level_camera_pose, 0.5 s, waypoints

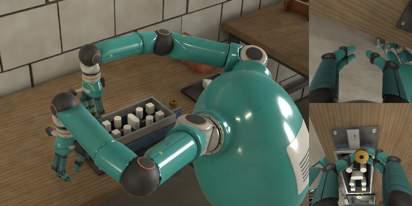R -187 1056 1420, 1 100 0, -60 1 80, 23, tips 0 -20 145, 12 22 146, -12 20 146. L -219 1030 1106, 1 100 0, 62 0 78, 24, tips 0 21 146, 12 -20 146, -12 -20 147. Base. Camera 2059, 1 58 82, 100 -2 0
R453764605501600500440501580023t500500500i500500500m500500500 L445757526501600500562500578024t500500500i500500500m500500500 B500500500

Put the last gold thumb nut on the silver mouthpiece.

R450767594500600500440500580009t500512496i500490497m500491497 Lt500500499i500499499m500499499
